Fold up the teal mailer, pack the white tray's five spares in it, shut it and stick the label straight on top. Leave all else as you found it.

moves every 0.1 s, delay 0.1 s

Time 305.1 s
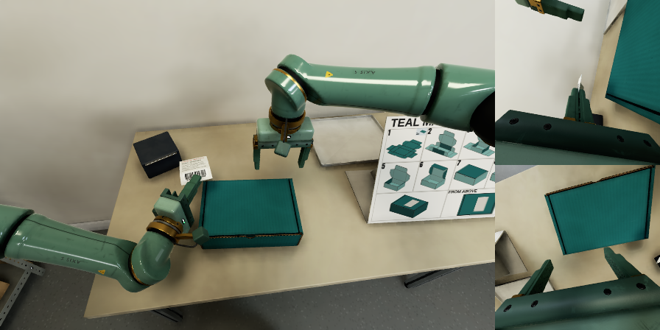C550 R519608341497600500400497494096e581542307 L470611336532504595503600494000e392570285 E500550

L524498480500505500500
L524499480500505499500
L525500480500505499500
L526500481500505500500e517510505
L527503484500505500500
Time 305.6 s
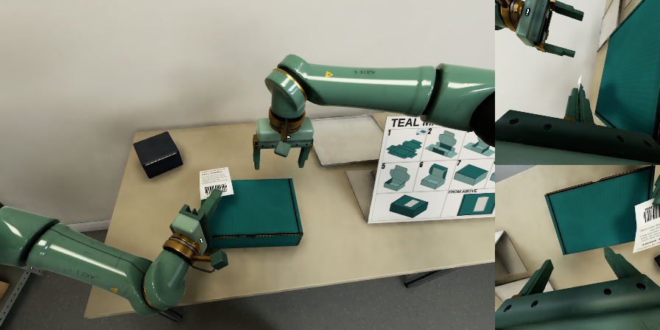C550 R519608341497600500400497494096e581542307 L484611325540504591504600494000e398576287 E500550

L529505487499506500500
L530507490499506500500
L529509493499506500500e523507507
L527508494499505500500
L524507495500505500500
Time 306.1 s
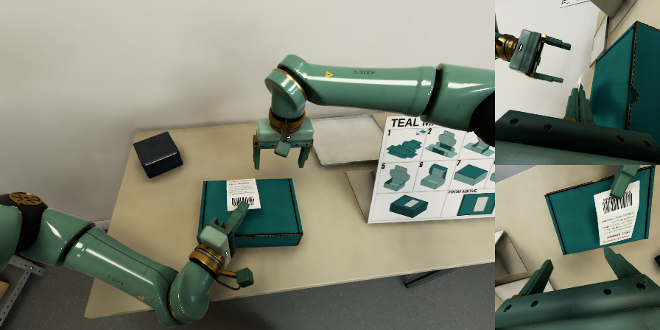C550 R519608341497600500400497494096e581542307 L500615319550505587503600492000e410581290 E500550

L518506496500504500500
L513504497499503500500
L507501498
hold
hold
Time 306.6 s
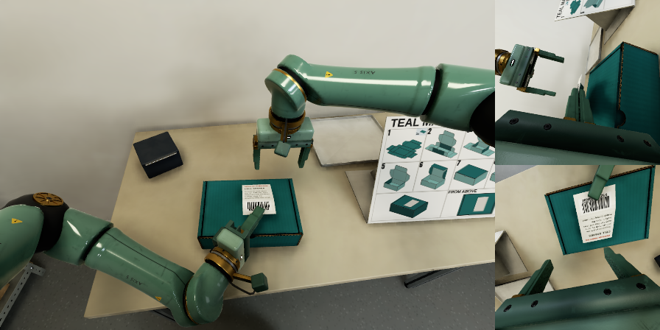C550 R519608341497600500400497494096e581542307 L508617318554506584503600491000e416583291 E500550

L500500499
R500500500500500500460
R498500499500500500460 L500501500e502498503
R495501498500500500460 L499503501
R491503497501500500477 L499506502
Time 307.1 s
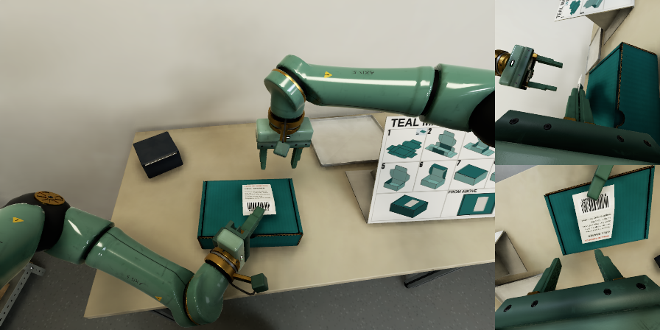C550 R519608341497600499400497494055e581542307 L508617318554506584503600491000e416583292 E500550

R489504496 L499507502499500500500
R488504496 L500507501498500500500
R488503497 L500507500498500500500
R488503497500501500500 L500506500497500500500
R488503497 L500505499496500500500
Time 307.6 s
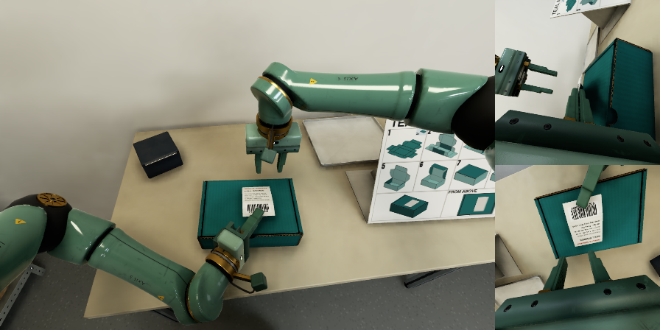C550 R512611339497600500400497495040e576544308 L508622319554509584503599488000e417584291 E500550

R489503497 L500504499496500500500
R490504497 L500504499497500500500
R493507498 L500504499497500500500
R496511499 L500504499496500500500
R498513499 L500503499496500500500
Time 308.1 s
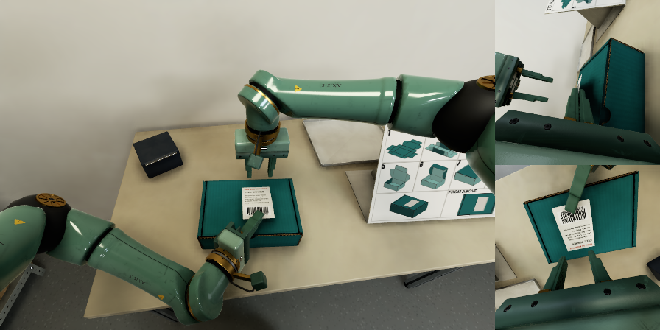C550 R508614338497600500400498495040e572545309 L508624319554514583503598482000e417584291 E500550

R498512499 L500503499497500500500
R498512498 L500503498497500500500
R498512498 L500503498497500500500
R498511498 L500502499497500500500
R499510498 L500502500497500500500
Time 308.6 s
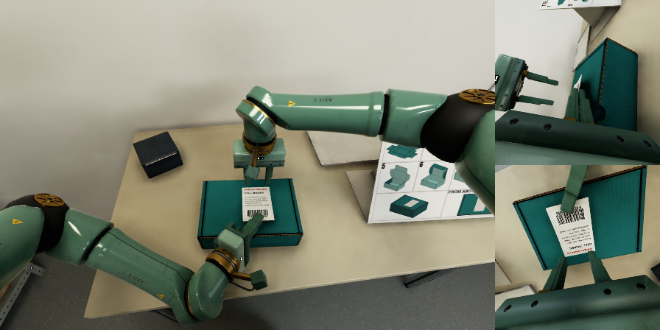C550 R506621338497600500400497495040e570549309 L507626318554519582503597476000e416584291 E500550

R499507499 L501501500498500500500
R499504500 L501501499
L500500499499500500500e502497502
R500501499
hold
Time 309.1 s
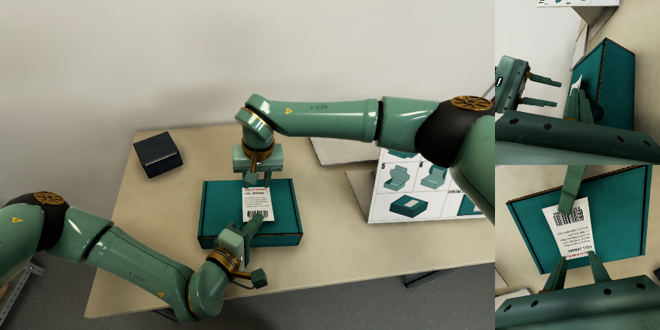C550 R506624338497600500400497495040e569552308 L508627318554521581503596473000e417583292 E500550

hold
R500499500
hold
R500499500
R500499501
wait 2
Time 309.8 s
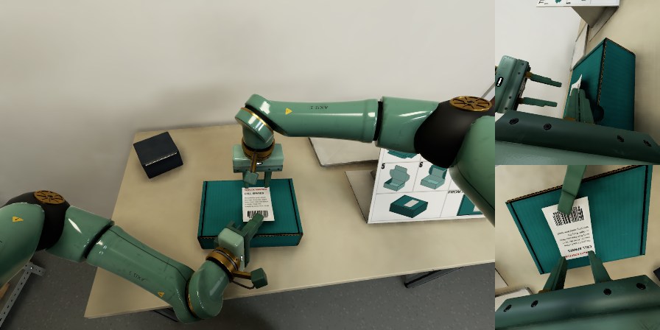C550 R506624338497600500400497495040e569552308 L508627318554521581503596473000e417583292 E500550

hold
R500507499
R501513499
R501515499
R501513500
R500508500
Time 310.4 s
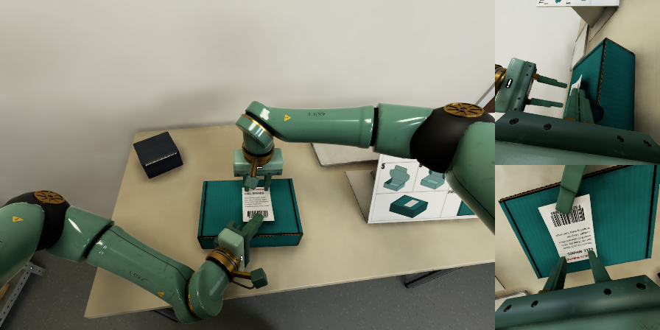C550 R506629338497600500400497495040e569555308 L508627318554522581503596473000e417583292 E500550

hold
hold
hold
R500500500
R500501500
R500502499
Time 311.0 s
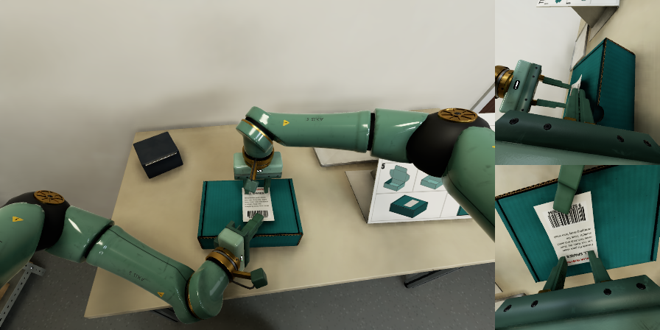C550 R506631338497600500400497495040e568556308 L508627318554521581503596473000e417583292 E500550

R500502499
R500502499
R500502500
R500502500
R500502499
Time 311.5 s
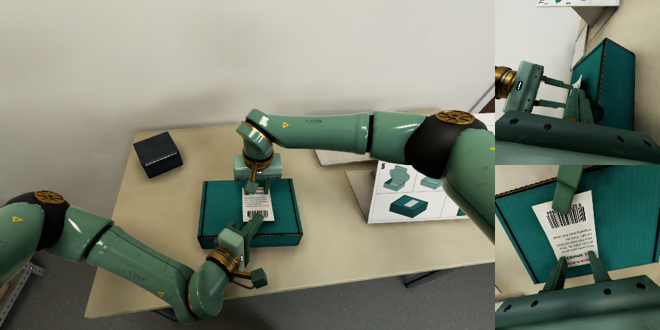C550 R506632338497600500400497495040e568557308 L508627318554521581503596473000e417583292 E500550

R500503499
hold
hold
hold
L500500499500500500514
R500503500 L500500499500500500509
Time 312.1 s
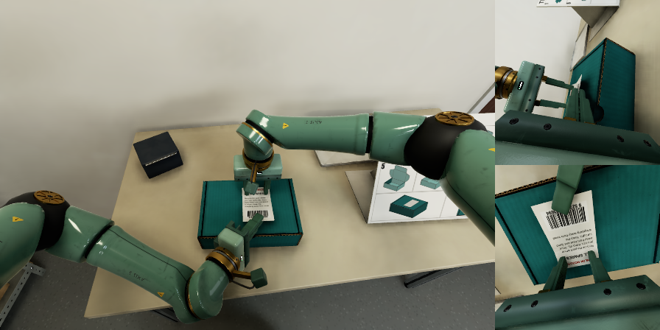C550 R506633338497600500400497495040e568557308 L507627318554521581503596473000e417583292 E500550

hold
R500501500500500500500
hold
hold
R500502500 L500499499
L498498497
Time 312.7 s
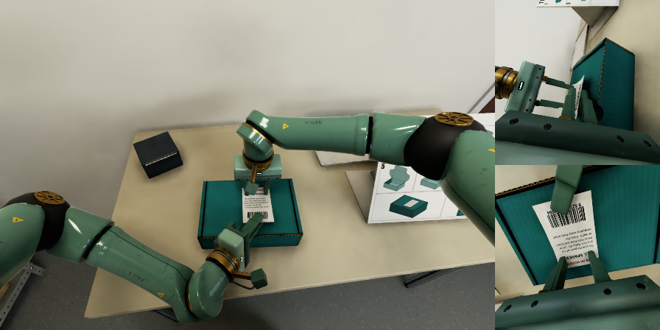C550 R506633338497600500400497495040e568557308 L507627318554521581503596473009e417583292 E500550

L497498496
L497499496
L497499496
L496498495
L496498495
